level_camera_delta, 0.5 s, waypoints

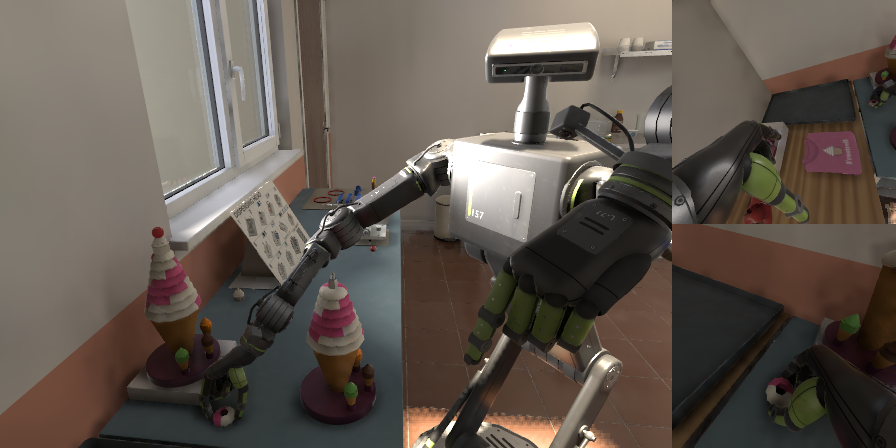R -253 633 621, -1 90 -44, -100 1 4, 26, tips 15 18 124, 15 73 125, 6 44 66, -10 40 59, -21 40 53. L 166 232 308, -7 98 16, 92 0 40, 72, tips 15 12 123, 15 -106 124, 7 -43 74, -10 -40 66, -22 -40 59. Base. Camera 648, -1 35 94, 100 4 0

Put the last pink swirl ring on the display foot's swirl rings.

R501476500500500500485t501513498i501487498m500501498r499502498l500502498 L500500500500500500499t500500500i500499500m500500500r500500500l500500500 B500500500
